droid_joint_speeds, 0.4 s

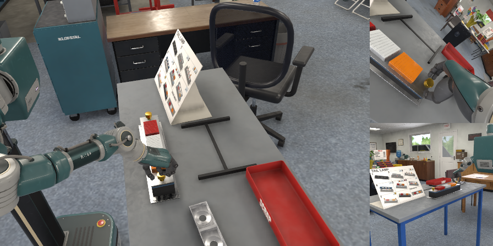R joints 95 67 -115 117 51 -43 53, 511 -210 93, 0 -1 -100, 96 28 0, 38, tips 15 20 124, 24 74 125, 6 73 125, -10 40 66, -21 39 59. Torso joints 736. Base. Camera 569 -887 828, 4 78 -62, 99 -9 -5

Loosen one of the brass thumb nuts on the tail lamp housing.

[-0.14, -0.49, 0.22, 0.07, -0.20, -1.52, 2.03, 0.60, 0.000, 0.000, 0.000, 0.000, 0.000, 0.000, 0.000, 0.000, 0.000, 0.000, 0.000, 0.000, 0.000, 0.000, 0.000, -0.020, 0.000, 0.000, 0.000]
